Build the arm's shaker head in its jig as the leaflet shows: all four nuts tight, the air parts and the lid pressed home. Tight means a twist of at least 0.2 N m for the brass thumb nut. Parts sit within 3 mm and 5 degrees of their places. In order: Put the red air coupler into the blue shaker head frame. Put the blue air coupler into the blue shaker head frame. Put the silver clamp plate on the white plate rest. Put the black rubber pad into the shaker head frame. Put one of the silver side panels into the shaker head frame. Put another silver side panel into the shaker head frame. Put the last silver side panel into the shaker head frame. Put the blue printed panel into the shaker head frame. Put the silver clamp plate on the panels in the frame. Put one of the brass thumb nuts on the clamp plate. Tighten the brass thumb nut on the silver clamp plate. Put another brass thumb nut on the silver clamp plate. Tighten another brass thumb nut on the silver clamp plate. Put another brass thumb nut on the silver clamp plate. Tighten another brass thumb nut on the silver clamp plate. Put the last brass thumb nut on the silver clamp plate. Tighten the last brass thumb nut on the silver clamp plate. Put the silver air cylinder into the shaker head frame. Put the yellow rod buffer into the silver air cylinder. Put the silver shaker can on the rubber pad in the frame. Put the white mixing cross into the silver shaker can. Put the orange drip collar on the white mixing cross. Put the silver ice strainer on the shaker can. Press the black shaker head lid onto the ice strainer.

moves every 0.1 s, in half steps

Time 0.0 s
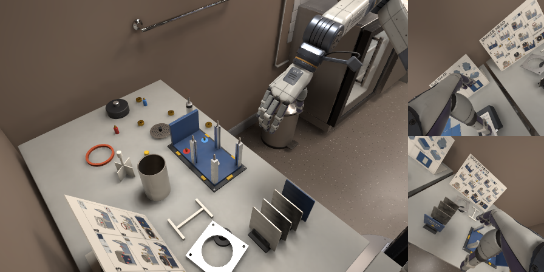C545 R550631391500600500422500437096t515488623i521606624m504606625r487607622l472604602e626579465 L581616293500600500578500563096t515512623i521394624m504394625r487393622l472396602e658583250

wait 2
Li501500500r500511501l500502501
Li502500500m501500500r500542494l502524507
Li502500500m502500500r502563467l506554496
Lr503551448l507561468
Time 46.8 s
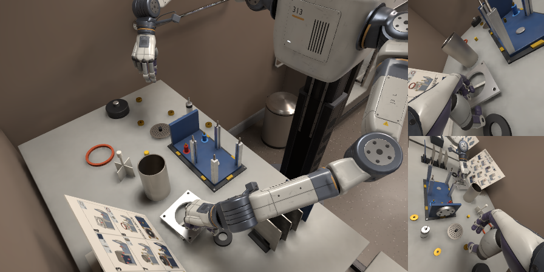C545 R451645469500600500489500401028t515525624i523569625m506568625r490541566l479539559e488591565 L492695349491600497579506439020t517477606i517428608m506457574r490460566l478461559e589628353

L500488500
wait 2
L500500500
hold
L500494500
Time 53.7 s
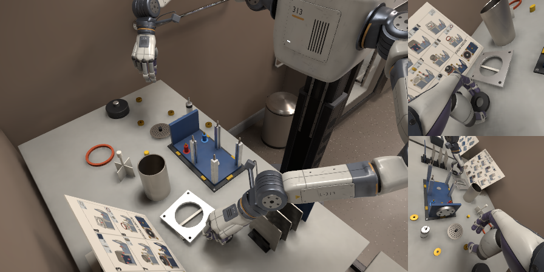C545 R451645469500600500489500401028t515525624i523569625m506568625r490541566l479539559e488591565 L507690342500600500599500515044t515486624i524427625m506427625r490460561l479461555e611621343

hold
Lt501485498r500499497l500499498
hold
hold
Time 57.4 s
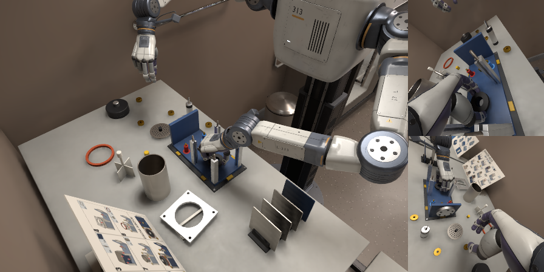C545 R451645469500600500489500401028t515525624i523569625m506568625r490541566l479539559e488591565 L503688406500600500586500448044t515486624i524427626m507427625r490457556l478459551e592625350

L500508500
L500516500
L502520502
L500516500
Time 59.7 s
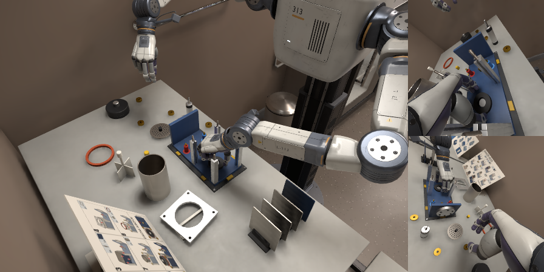C545 R451645469500600500489500401028t515525624i523569625m506568625r490541566l479539559e488591565 L504688406500600500586500448059t515490624i523416626m507416626r490460565l478461559e592624350

hold
hold
L500488500t500494500i500505500m500506500
L500470502t500488500i500511500m500512500
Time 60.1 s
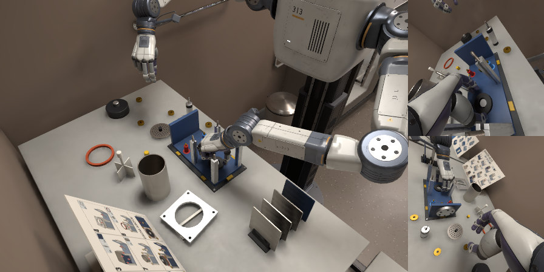C545 R451645469500600500489500401028t515525624i523569625m506568625r490541566l479539559e488591565 L504687406500600500586500448057t515489625i523417626m507417626r490460566l478461559e592624349

L500446500t500488500i500511500m500513500
L502430498t500489500i500513500m500513500
L507410491500496500500t499490500i500506500m500506500
L516398485498490500500t499492500i500507500m500506500
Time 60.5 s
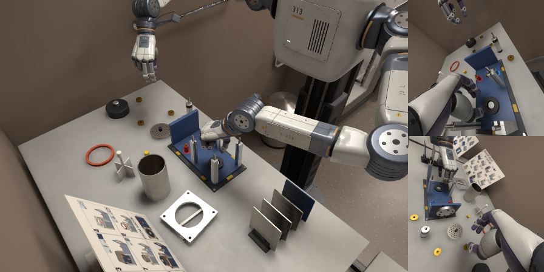C545 R451645469500600500489500401028t515525624i523569625m506568625r490541566l479539559e488591565 L504671405500600500587500450026t515474625i523432626m507433626r490460566l478461559e593617347

L530402473496480499500t500496500i500505500e528442473
L542418458496472499500t500499499i500503499m500503499
L557438440493462497500t501494498i500505498m499505498r500500499l501500499
L566460426493454497500t500499500i500501500m500501500r500500501l501500500
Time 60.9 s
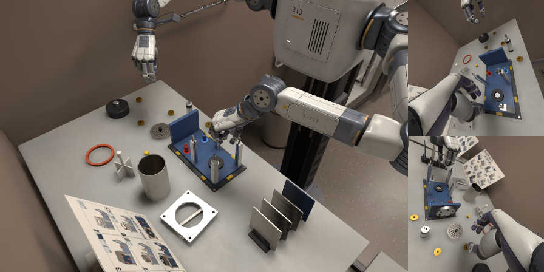C545 R451645469500600500489500401028t515525624i523569625m506568625r490541566l479539559e488591565 L514655395501600496595498470016t515468623i524438625m506438624r490460566l479461559e601608341

L572484412491446495500r500500501
L571502403491442493500m500498501
L561512396491440493500e573488489
L550518388491438493500
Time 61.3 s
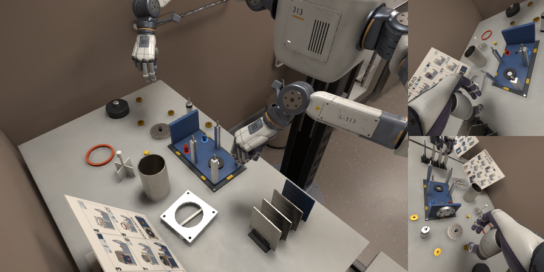C545 R451645469500600500489500401028t515525624i523569625m506568625r490541566l479539559e488591565 L526655378506600493600495505018t515470624i524437626m506437625r490460567l479461559e618605338

L535520382492438491500r500500499
L524522380492440489500
L515522386494446491500
L511522397495452493500
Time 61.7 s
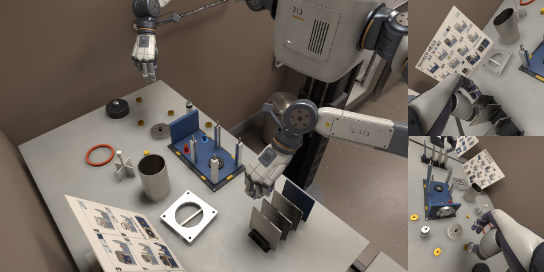C545 R451645469500600500489500401028t515525624i523569625m506568625r490541566l479539559e488591565 L532659352516599493587490549019t515470624i524437626m506437626r490460566l479461559e624605338

L506522418497462492500
L504520440497472494500e490496500
L502518463497482496500e492496499
L500514478498490498500e496502501
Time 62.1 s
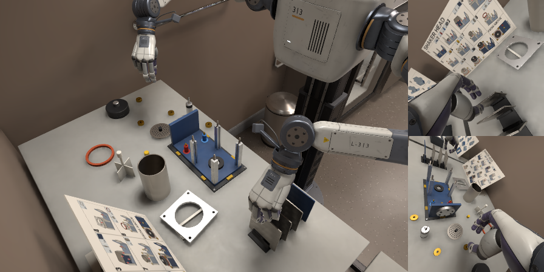C545 R451645469500600500489500401028t515525624i523569625m506568625r490541566l479539559e488591565 L533663341520598495576488564019t515470624i524437626m506437626r490460566l479461559e623605338

L501512492
hold
hold
hold
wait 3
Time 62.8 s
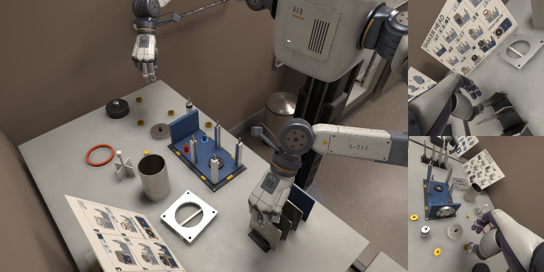C545 R451645469500600500489500401028t515525624i523569625m506568625r490541566l479539559e488591565 L534664340520598494576488564019t515470624i524437626m506437626r490460566l479461559e623606338

L502512500500502500500
L502526498500504500500
L502536498
L502536498
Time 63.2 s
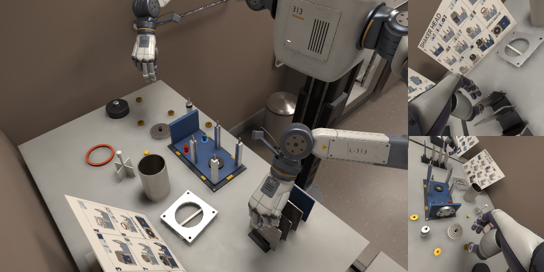C545 R451645469500600500489500401028t515525624i523569625m506568625r490541566l479539559e488591565 L534668340520598494577488563019t515470624i524437626m506437626r490460566l479461559e624608338

L500532500
L500526500
L500514502
hold
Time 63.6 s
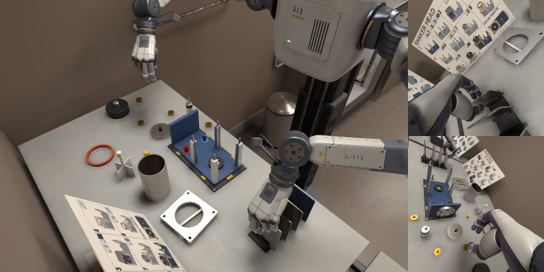C545 R451645469500600500489500401028t515525624i523569625m506568625r490541566l479539559e488591565 L534674340520598494577488563019t515470624i524437626m506437626r490460566l479461559e623610339

L500500500
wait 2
Lt500493499i498506498m499506497
hold
Lt501493499i498506498m499506497
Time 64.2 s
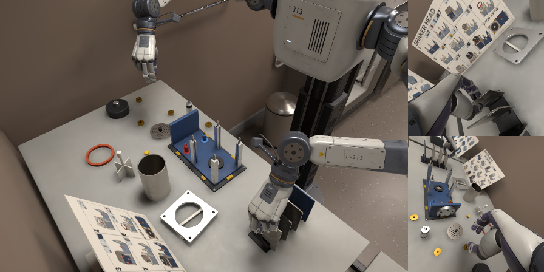C545 R451645469500600500489500401028t515525624i523569625m506568625r490541566l479539559e488591565 L534674340520598494577488563009t515465624i522442624m505441623r490460566l479461559e624610339

Lt501493499i499505498m499505498
Lt501493499i500505498m499505498
Lt501493499i500505498m499504498
Lt501493499m500505498
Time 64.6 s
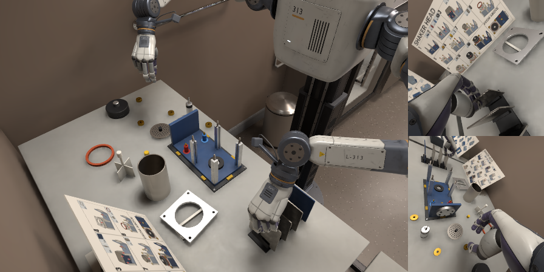C545 R451645469500600500489500401028t515525624i523569625m506568625r490541566l479539559e488591565 L534674340520598494577488563000t516460624i522445623m504446621r490460566l479461559e624610339

Lt501491498
Lt501491497i499504499m501505497
Lm501505497
hold
Li499506498m500505497
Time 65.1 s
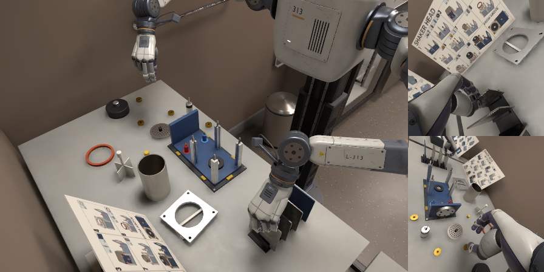C545 R451645469500600500489500401028t515525624i523569625m506568625r490541566l479539559e488591565 L534674340520598494577488563000t516460624i521446623m505446621r490460566l479461559e624610339

hold
L500490500
L500472500
L500454500
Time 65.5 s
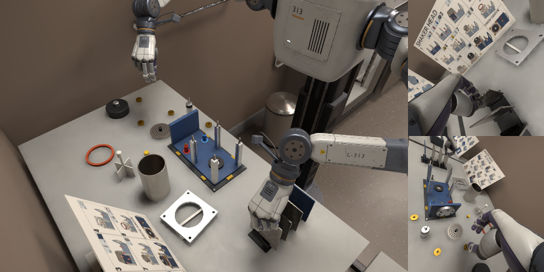C545 R451645469500600500489500401028t515525624i523569625m506568625r490541566l479539559e488591565 L534672340520598494577488563000t516460624i520446623m505447621r490460566l479461559e624609339

L500448500
L500458500
hold
L500494500
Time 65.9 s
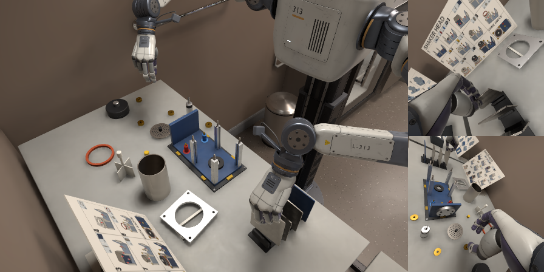C545 R451645469500600500489500401028t515525624i523569625m506568625r490541566l479539559e488591565 L534664340520598494577488563000t516460624i520446623m505448620r490460566l479461559e624606338

hold
hold
hold
L495488505e493486497
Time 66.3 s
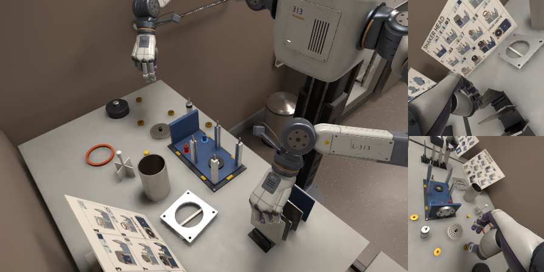C545 R451645469500600500489500401028t515525624i523569625m506568625r490541566l479539559e488591565 L534664340520598494577488563000t516460624i520446623m505448620r490460566l479461559e624606338

L489474508e487486498
L475460519e471486499
L460452529502502500500e459482499
L442444542
